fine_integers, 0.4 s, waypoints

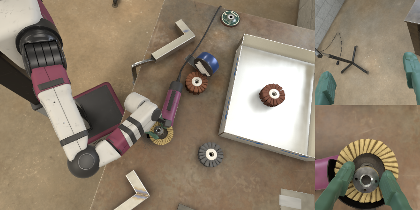R 284 -467 114, 21 -37 -90, -92 -38 -6, 39. L 303 299 481, 71 26 -66, 3 -94 -34, 100. Camera 181 -614 1000, 16 26 -95, 88 -48 2
28447,-46722,11442,23890,-16284,5823,3933,30304,29917,48111,-25867,1462,-10774,10000

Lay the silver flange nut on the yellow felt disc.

28450,-46729,11432,23886,-16290,5827,5239,30315,29895,48111,-25866,1464,-10771,10000
